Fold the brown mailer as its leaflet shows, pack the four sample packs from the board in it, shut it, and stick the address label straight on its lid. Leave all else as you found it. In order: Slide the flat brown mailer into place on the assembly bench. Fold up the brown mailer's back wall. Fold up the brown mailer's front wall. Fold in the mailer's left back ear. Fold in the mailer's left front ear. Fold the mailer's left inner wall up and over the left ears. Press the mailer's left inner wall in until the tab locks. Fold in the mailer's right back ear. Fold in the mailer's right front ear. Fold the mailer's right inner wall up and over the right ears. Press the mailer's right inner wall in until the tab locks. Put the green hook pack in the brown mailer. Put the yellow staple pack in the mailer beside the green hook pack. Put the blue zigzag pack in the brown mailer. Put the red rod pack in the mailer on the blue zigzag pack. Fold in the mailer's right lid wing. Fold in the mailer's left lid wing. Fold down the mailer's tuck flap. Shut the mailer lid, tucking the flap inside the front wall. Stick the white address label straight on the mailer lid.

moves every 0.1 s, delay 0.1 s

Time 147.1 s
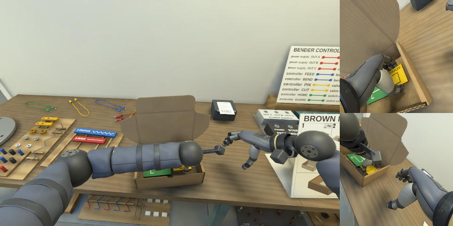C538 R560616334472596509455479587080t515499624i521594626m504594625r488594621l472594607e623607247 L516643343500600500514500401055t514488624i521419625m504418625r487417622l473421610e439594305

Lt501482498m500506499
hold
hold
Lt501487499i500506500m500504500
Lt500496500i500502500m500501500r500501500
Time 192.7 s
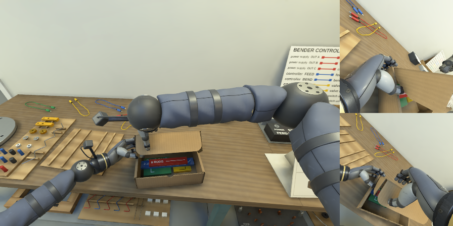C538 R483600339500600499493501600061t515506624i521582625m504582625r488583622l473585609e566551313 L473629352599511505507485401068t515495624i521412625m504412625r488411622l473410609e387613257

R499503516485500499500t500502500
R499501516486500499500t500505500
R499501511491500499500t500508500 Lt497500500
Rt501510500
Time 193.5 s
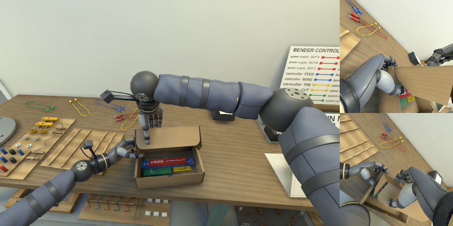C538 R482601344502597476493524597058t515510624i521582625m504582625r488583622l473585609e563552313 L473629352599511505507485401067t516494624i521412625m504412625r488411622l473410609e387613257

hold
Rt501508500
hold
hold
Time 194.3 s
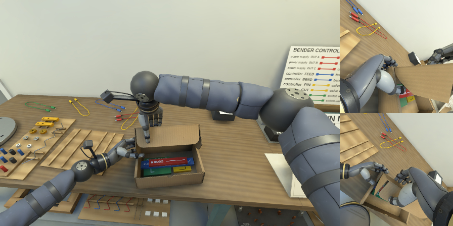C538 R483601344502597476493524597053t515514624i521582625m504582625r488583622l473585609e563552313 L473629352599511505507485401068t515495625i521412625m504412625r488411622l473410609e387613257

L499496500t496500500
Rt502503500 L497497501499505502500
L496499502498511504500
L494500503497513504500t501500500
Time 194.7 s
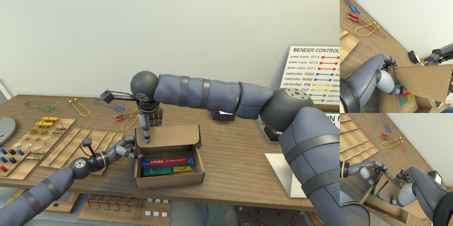C538 R483601344502597476493524597054t515514624i521582625m504582625r488583622l473585609e563552313 L472628352599514497499483401068t512495625i521412625m504412625r488411622l473410609e386610260

Rt501502500 L494500503497513505500t503500500
L495501503497513505500t503499500
L495501503497513505500
Rt501502500 L495501503497513505500
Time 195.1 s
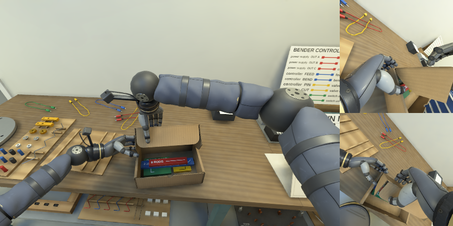C538 R483601344502597476493524597054t515513624i521582625m504582625r488583622l473585609e563552313 L469628352594521474479477405068t515494625i521412625m504412625r488411622l473410609e388608267

R500502500501500500500 L495500502497512505500
R501508492507499501500 L498500501498507503500
R501514484513499501500e511499499
R502516481516500501500t501503501e509499499 L500500500
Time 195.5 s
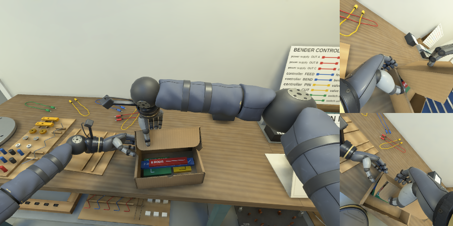C538 R483604341501599486492514599056t515512624i521582625m504582625r488583622l473585609e565552313 L468629352591523465472474408067t515494625i521412625m504412625r488411622l473410609e389606271

R501516482516500502500
R501518484516500501500 L499500501500500500500
R501518487516500501500t501502500r500497500l500497500
R501518489515500501500t500508499i500496500m500499500r500495500l500495500
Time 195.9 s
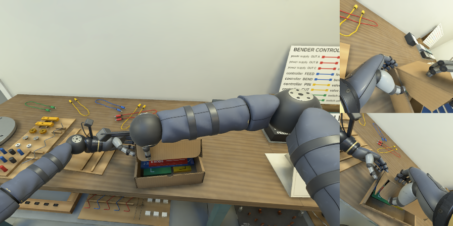C538 R483610334499599511492489599057t515511625i521583625m504582625r488582622l473584609e566554313 L468628352591523465472474408067t515494625i521412625m504412625r488411622l473410609e389605272

R501518490515500501500
R501519491516500501500
R501519492515500501500m500498500r500499499
R500518493515500501500
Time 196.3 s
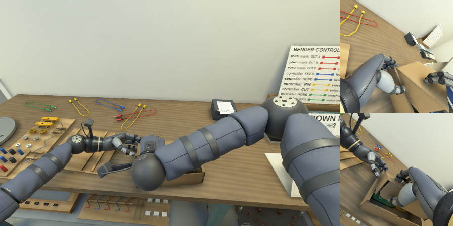C538 R484616331497594535492465593055t515512625i521582625m504583625r488580622l473580609e562559314 L468628352591523465472474408067t515494625i521412625m504412625r488411622l473410609e389605272

R500517494514500501500e483511500
R500511497509500501500
Rt501506500
Rt501503500i500498500m500499500
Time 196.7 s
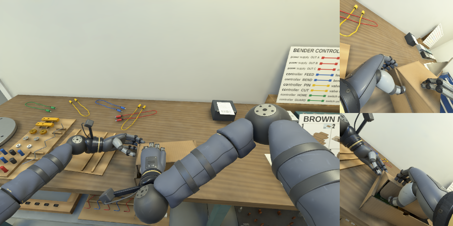C538 R484621329496588548493452587055t515512625i521582625m504583625r488580621l473580609e557563314 L468629352591523465472474408067t515494625i521412625m504412625r488411622l473410609e390606272

Rt500502500r500500501
Rt500502500i500499500
hold
Rt501507499i500497500r500499500
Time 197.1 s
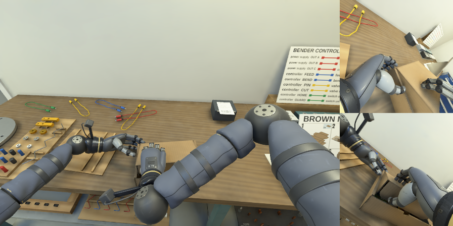C538 R484621329496588548493452588057t515510625i521583625m504583625r488580622l473580609e557563314 L468629352591523465472474408067t515494625i521412625m504412625r488411622l473410609e390606272

Rt501508499i500496500m500498500
R500501502498500500500
R500502500493500499500l500499500
R500503497487500498500m500497500
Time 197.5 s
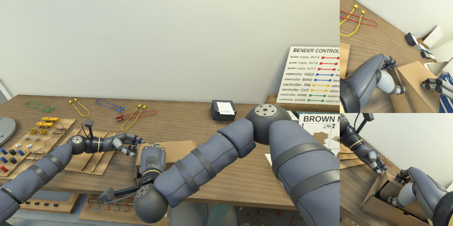C538 R484622328497591541492458591056t515512624i521583626m504583625r488580622l473579609e558563314 L468629352591523465472474408067t515494625i521412625m504412625r488411622l473410609e390606272

R500503496484500498500i500496500m500497500
R500503496483500499500t500504500i500497500m500497500
R499503496484500499500t500503500e509498500
R500504497484500499500t500503500m500496500l500499500e505498499
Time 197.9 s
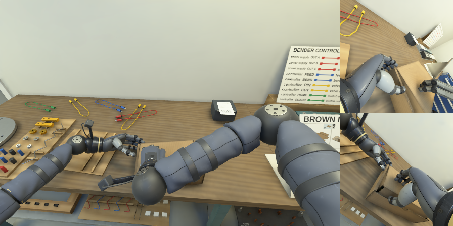C538 R484622326498598519492481598055t516515624i521583626m504586625r488579622l473579609e562562314 L468629352591523466472474408067t515494625i521412625m504412625r488411622l473410609e389606272

R500507496483500498500t500501500r500503500l500502500
R500511496482500498500t499497500i500498500m501495500l500506500
R501515496481500498500i500496500m501492500
R500516498482499498500m501491500 L500501501
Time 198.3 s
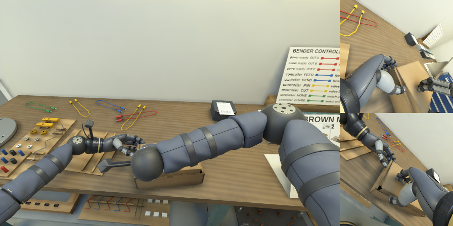C538 R484625324500600498492502600055t515513624i521583625m504583625r488582622l473584609e565563314 L468630352591523465472474408067t515494625i521412625m504412625r488411622l473410609e390606272

R500507501489500499500i500497500m500496500
Rt500499500i501498500m500501500
hold
hold
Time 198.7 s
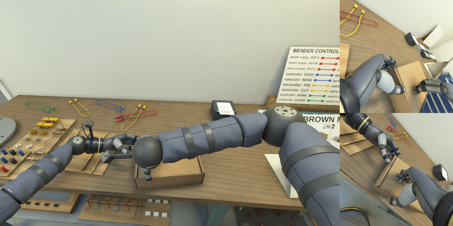C538 R484626324501599490492510599055t515512624i521583625m504581625r488582622l473585609e566564313 L468630352591523466472474408067t515494625i521412625m504412625r488411622l473410609e390606272

R500490499t500504500i501494500m500496500r500496500l500495500 L483489501t500497500i500504500m500504500r500504500l500504500
R503478500t500511500i500487500m500489500r500489500l500488500e503485501 L467477502t500489500i500512500m500512500r500512500l500512500
R517479512505500500500t501510499i500496500m500498500r500494500l500494500e519484498 L464469501m500512500r500512500l500512500
R534490522511501500500t502524495i499490498m500495498r500495500l500496500e534492495 L471467498501500501500t500490500i500512500m500512500r500512500l499511500
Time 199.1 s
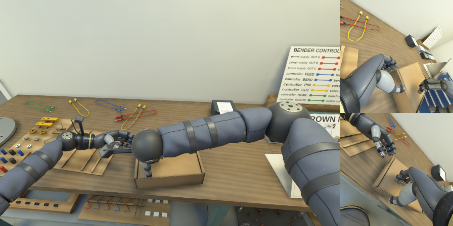C538 R487619326501600492492508599039t515520624i521573625m504574625r488574622l473575609e570559313 L458621352591523466472474408049t515486625i521422626m504422625r488421622l473421609e385601270

R542496527513502500500t500502500i500497500m500496500r500497500l500497500e538495492 L486477497505502505500t500490500i500505500m500505500r500505500l499505500
R544499528513503500500t499498502m500496501e538496490 L500490496510504509500i500506500m500505500r500505500l500505500e492490499
R542498528512502500500t499492502i500503501m500500501e538498488 L505496495512504510500t500496500m500504500r500504500e494489498
R540497527513502500500t501512497i500494499m500498499e535498487 L504494495514504510500t500497499m500502500
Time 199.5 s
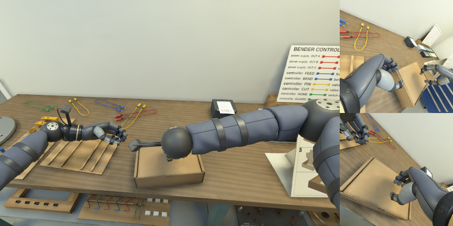C538 R506617339501599511495489599032t515524624i521571625m504572625r488571622l473573609e586557308 L454614351586538466470483406033t515477625i521430626m504429625r488429622l473427609e380595268

R540499526513502500500t500499500i500499500m500499500e535501485 L504497493513504511500t501488497i500507498m500504499e495494497
R541498527513502500500e534502483 L505496493513504511500t500499500i500501500m500501500e494495498
R542498527513502500500i500503501e531503482 L506496494513504511500i500499500
R541497528513502500500 L505495495513504511500
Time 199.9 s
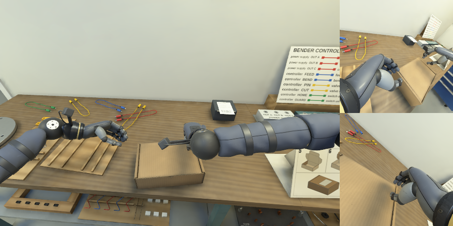C538 R526616353502594533499467594031t515524624i521570625m504571625r488571622l473573609e602558301 L456614348574561472465499406028t515474624i521432625m504431625r488430622l473428609e378592267

R541499527513503500500 L505496494512504511500
R541499527513503500500 L505496493512504511500
R541499527513502500500e522506481 L505496493513504510500
R541499527513502500500e520505481 L505496494513504510500e497499497
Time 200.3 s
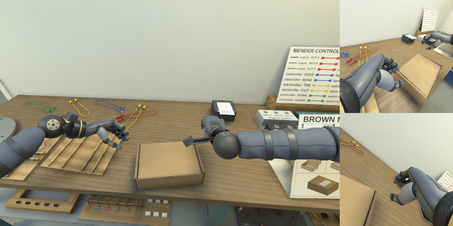C538 R542615365503587549502451587032t515523624i521570625m504571625r488571622l473573609e613561292 L458612346563575480460509409029t515475625i521431625m504431625r488430622l473428609e376588266

R541499528513502500500e518508482 L505496494513504511500e496493498
R541499528513502500500e515509484 L505497493512504511500
R541499527513502500500e512509486 L505497493512504511500
R541499527513502500500e509509489 L506497493513504511500
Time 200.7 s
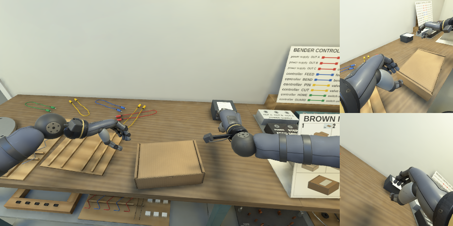C538 R563614379505574567504433574032t515523624i521570625m504571625r488571622l473573609e620565285 L459611343547588494451521415029t515475625i521431625m504431625r488430622l473428609e374585265

R539502529512502500500 L506497493513504510500
R536507531511502500500 L505497493512504510500
R525516534508502501500 L505497493513504511500
R513525533504501501500 L505498493513504511500
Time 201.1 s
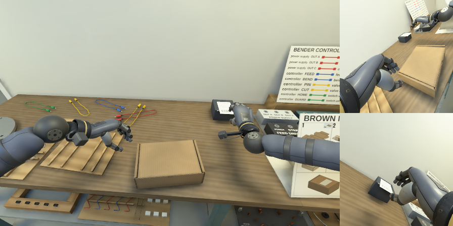C538 R576617392507565576506424565032t515523624i521570625m504571625r488571622l473573609e619570285 L461610341533594509443527423029t515475625i521431625m504431625r488430622l473428609e373584264

R504518521502500500500e486511512 L505498493512503511500
Re493501507 L505498493511503510500
L503498495507503506500
L501499497
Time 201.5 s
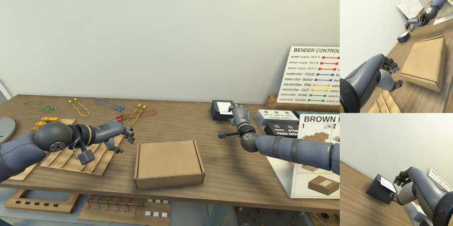C538 R578622397507564577506423564032t515523624i521570625m504571625r488571622l473573609e616573288 L462609339521595522435531430029t515475625i521431625m504431625r488430622l473428609e373583264

hold
hold
hold
R500500500
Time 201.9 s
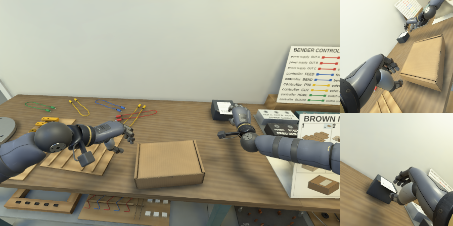C538 R578622397507564577506423564032t515523624i521570625m504571625r488571622l473573609e616573288 L462609339521595522435530430029t515475625i521431625m504431625r488430622l473428609e373583264

R500504504
R500511511
R500514517
R501511520
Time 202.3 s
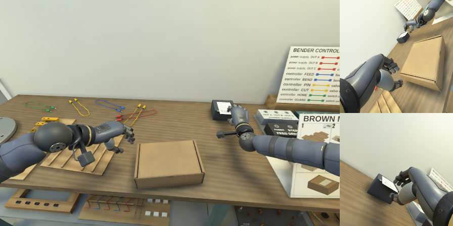C538 R578626402507564577506423564032t515523624i521570625m504571625r488571622l473573609e612576291 L462609339521595522435531430029t515475625i521431625m504431625r488430622l473428609e373583264

R502506522
R502503523
R501501518
hold
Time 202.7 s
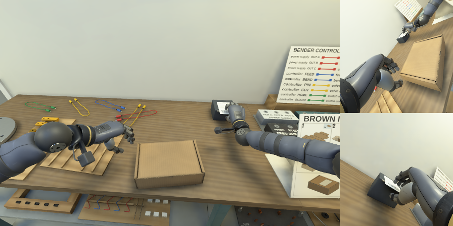C538 R578628411507564577506423564032t515523624i521570625m504571625r488571622l473573609e605579295 L462609339521595522435530430029t515475625i521431625m504431625r488430622l473428609e373583264

hold
R501499499
hold
Rt500505500i500495500m500495500r500494500l499495500
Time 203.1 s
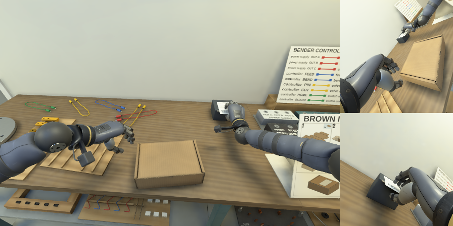C538 R579628412507564577506423564032t515523624i521570626m504570625r488571622l473572609e605579295 L462609339521595522435531430029t515475625i521431625m504431625r488430622l473428609e373583264

hold
Rt500505500i500494500m500495500r500494500l500495500
Rt500504500i500494500m500495500r500494500l500495500
Rt500504500i500494500m500495500r500494500l500495500
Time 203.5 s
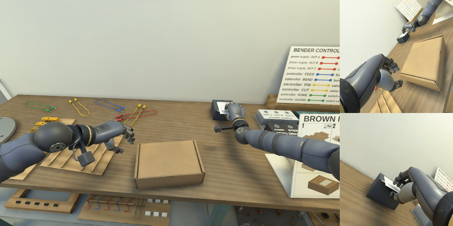C538 R579628411507564577506423564018t515530624i521562626m504563626r488562622l472565609e605579295 L462609339521595522435531430029t515475625i521431625m504431625r488430622l473428609e373583264

Rt500504500i500494500m500495500r500494499l500495500
Rt500504500i500494500m500495500r500494499l500495500
Rt500504500i500494500m500495500r500494500l500495500
Rt500504500i500494500m500495500l500495500
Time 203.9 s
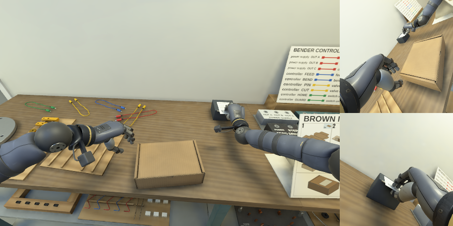C538 R579628411507564577506423564009t515534624i521556626m504558626r488556621l472560609e605579295 L462609339521595522435531430029t515475625i521431625m504431625r488430622l473428609e373583264

Rt500505500i500499500m500494500r500495500l500495500
Rt500501500i500497499m500499500r500496500l500494500
Rt501515495i499489496m500496497r500495500l500494500
Rt503529487i499481492m500492495r500496498
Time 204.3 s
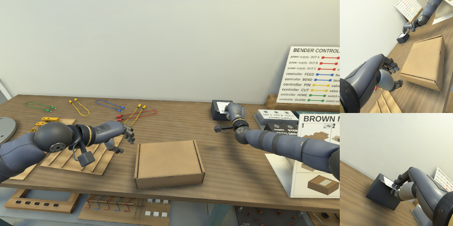C538 R579627412507563577506423563001t515538624i521554626m504555625r487552623l472552609e606579296 L462609339521595522435531430029t515475625i521431625m504431625r488430622l473428609e373583264

Rt505538479i498477489m500489494r501493497
Rt505532482i496478488r502491496
Rt504532482i493477488m501490495r502492496l500499500
hold
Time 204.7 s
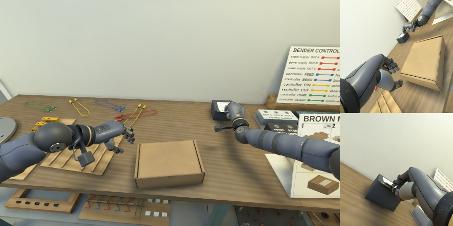C538 R579626412507563577506422563000t515542623i521552625m504553624r488551622l472551609e606579296 L463609339521595522435531430029t515475625i521431625m504431625r488430622l473428609e373583264

Rr501492496
hold
hold
hold
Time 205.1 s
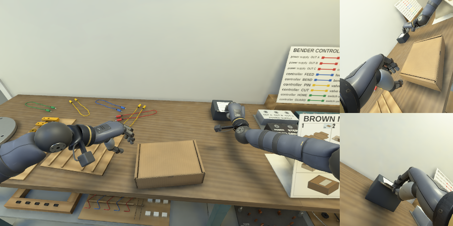C538 R579626412507563577505422563000t515542623i521552625m505553624r488551622l472550609e606579296 L463609339521595522435531430029t515475625i521431625m504431625r488430622l473428609e373583264

hold
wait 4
R500502499
R500495498e503491500
R500484498
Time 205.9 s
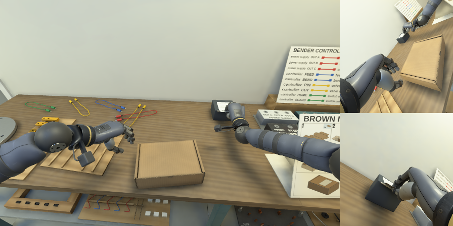C538 R579626411507563577505423563000t515542623i520552625m505552624r488551622l472550609e606577295 L462609339521595522435530430029t515475625i521431625m504431625r488430622l473428609e373583264

R500474498m500492497r501492496
R500468499
R500467501t506529484m500491495r500501501
R498465497e510478495
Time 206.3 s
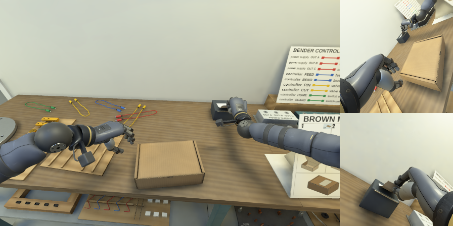C538 R578613412507564577506423564000t514543622i520552625m505553625r489544618l472550609e610571294 L462609339521595522435531430029t515475625i521431625m504431625r488430622l473428609e373583264

R495460489e514473491
R486463479501499500500e513478491
R473477470501498500500e510486492 L500499499
R465490466502498500500
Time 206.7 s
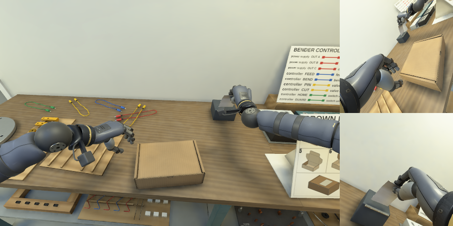C538 R571598403506563577505422563000t514543622i520552625m505554625r489546620l472550609e615561290 L462609339521595522435531430029t515475625i521431625m504431625r488430622l473428609e373583264

R462498466502498500500m500489494r500499500
R460500467502497500500
R460501467502497500500e496501504
R460501466502497500500e491501508
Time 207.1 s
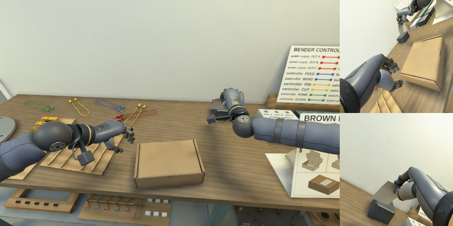C538 R557597389503561579503421561000t514543622i520552625m505553625r489545620l472550609e615562290 L462609339521595522435530430029t515475625i521431625m504431625r488430622l473428609e373583264

R460501465502497500500e490503509
R460501466502498500500t506528485
R460501467502498500500
R460501466502497500500e482508514
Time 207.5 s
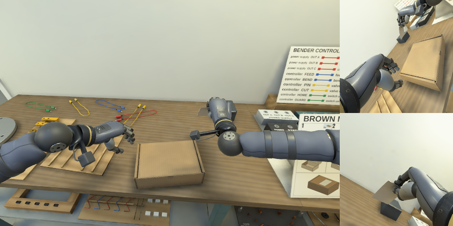C538 R536597372500558582501418558000t515543622i520552625m505553625r489545620l472550609e610565295 L463609339521595522435530430029t515475625i521431625m504431625r488430622l473428609e373583264

R461501466502497500500e479508515
R461500466502497500500e475509516
R461500466502498500500e472511517
R461502466502498500500e468513517
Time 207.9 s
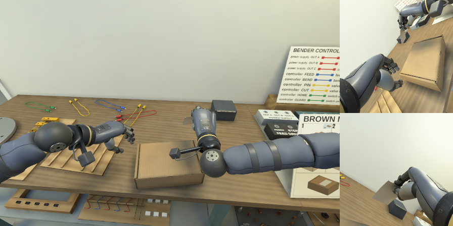C538 R521597359497556583498417556000t515543622i520552625m505553625r489545620l472550609e599569302 L462609339521595522435531430029t515475625i521431625m504431625r488430622l473428609e373584264

R460501466502497500500e463513516
R464506467502498500500e462515514
R469515469502498500500e465522509
R479515477e476523503
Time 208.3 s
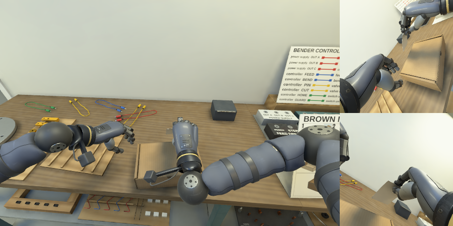C538 R504599344494553585497415553000t515543622i520552625m505553625r489545620l472550609e583577308 L462609339521595522435530430029t515475625i521431625m504431625r488430622l473428609e373583264

R491507490e490513500
Rt507527485m500488493
hold
hold
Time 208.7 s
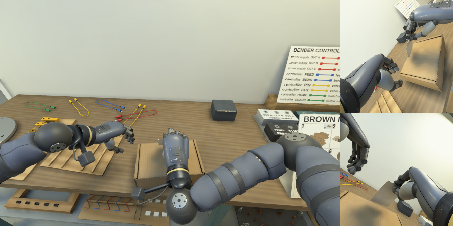C538 R500603340493552585496415552000t515543622i520552625m506553625r489545620l472550609e580580308 L462609339521595522435531430029t515475625i521431625m504431625r488430622l473428609e373583264

R500500500
hold
hold
hold
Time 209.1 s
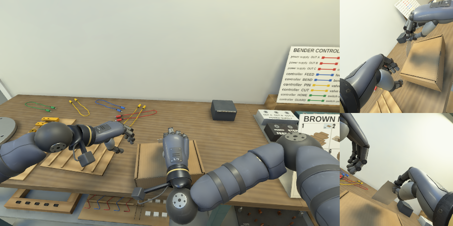C538 R500603340493553585496415552000t515543622i520552625m506553624r489545620l472550609e580580308 L463609339521595522435531430029t515475625i521431625m504431625r488430622l473428609e373583264

R500512500500502501500e500518495 L510503505499505504500
R499524500500503503500e500537488 L519506509497511508500
R500524495e501538485 L523506511495514509500
R502518489500501501500e502530486 L523505511495514509500
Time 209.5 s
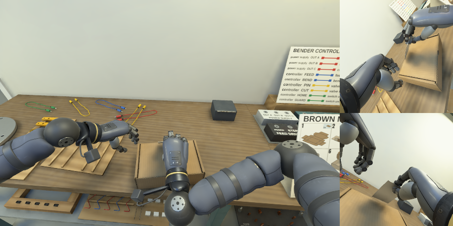C538 R500609340495553585500415553000t515543622i520552625m506553624r489545620l472550609e581592304 L468611341516597517426523437029t515475625i521431625m504431625r488430622l473428609e380585275

R502516486e502526486 L523505510496513510500
R501516487e503525485 L522506509496513510500
R500518489e504525484 L522506510496514509500
R501518491t506526486i498477488m499487493e503522484 L521505510496513508500
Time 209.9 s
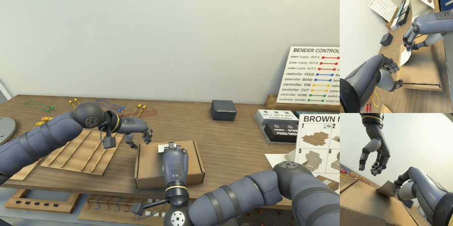C538 R501616334495553585500415553000t515543622i520552625m506553624r489545620l472550609e581603297 L477614345504600508412507453029t515475625i521431625m504431625r488430622l473428609e392585289

R501511495e503513490 L513503505497507505500
L504501501499502502500
Rt506527486m496486491
hold
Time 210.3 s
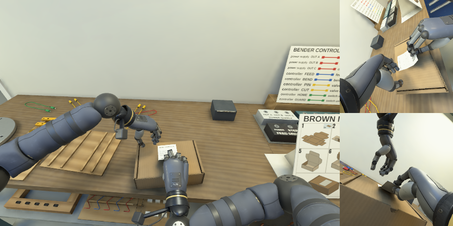C538 R501620332495552585500415552000t516543622i522551625m508553624r489545620l472550609e582607294 L482615347498600504408500462029t515475625i521431625m504431625r488430622l473428609e397584293

R500501500 L501500500
R501505500500499500500m499488494 L511503499
R501508499500498500500e506506493 L521506498
R501509498m501490495e506510490 L525507497
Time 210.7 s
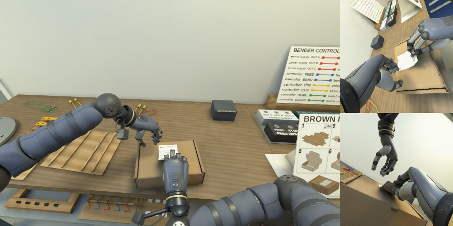C538 R501622332494552585500415552000t516543622i522551625m502552624r489545620l472550609e583608293 L485616347498600504408500462029t515475625i521431625m504431625r488430622l473428609e400585295

R501509498m503493496r500499499e503510491 L525507497
R501507500 L524508498
Rt504526486m503492495r501495498 L523508498
R501503501 L516511497
